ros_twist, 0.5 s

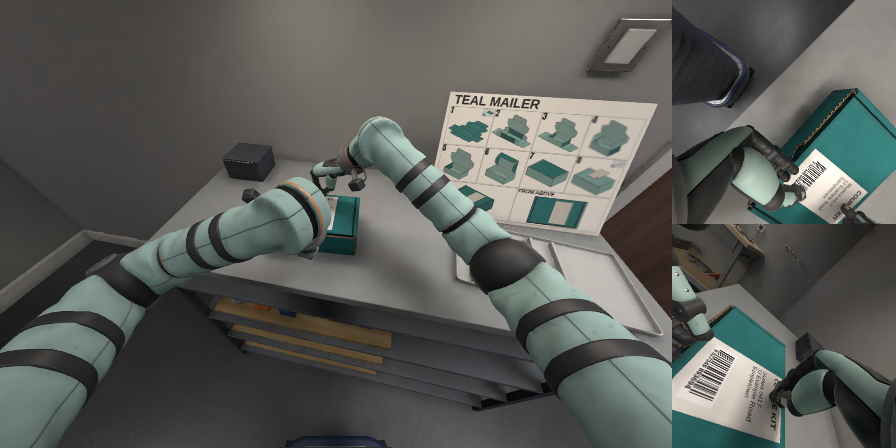R 647 33 921, 6 12 -99, 46 88 14, 0, tips 11 42 102, 17 37 103, 3 39 104. L 532 46 928, 92 -13 -38, 37 -6 93, 12, tips 12 -17 104, 18 -41 105, 3 -42 105. Base. Head 0 31. Camera 212 0 1268, 70 0 -72, 0 -100 0

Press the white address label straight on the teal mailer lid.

right_twist: {linear: {x: -0.001, y: -0.001, z: -0.004}, angular: {x: 0.00, y: 0.00, z: 0.00}}
right_gripper: {position: 0.000}
right_thumb: {thumb_x: 0.000, thumb_y: 0.000, thumb_z: 0.000}
right_index: {index_x: 0.000, index_y: 0.000, index_z: 0.000}
right_middle: {middle_x: 0.000, middle_y: 0.000, middle_z: 0.000}
left_twist: {linear: {x: -0.008, y: 0.002, z: 0.001}, angular: {x: 0.00, y: 0.00, z: 0.00}}
left_gripper: {position: 0.012}
left_thumb: {thumb_x: 0.000, thumb_y: 0.000, thumb_z: 0.000}
left_index: {index_x: 0.000, index_y: 0.000, index_z: 0.000}
left_middle: {middle_x: 0.000, middle_y: 0.000, middle_z: 0.000}
cmd_vel: {linear: {x: 0.000, y: 0.000}, angular: {z: 0.000}}
head: {pan: 0.00, tilt: 0.00}
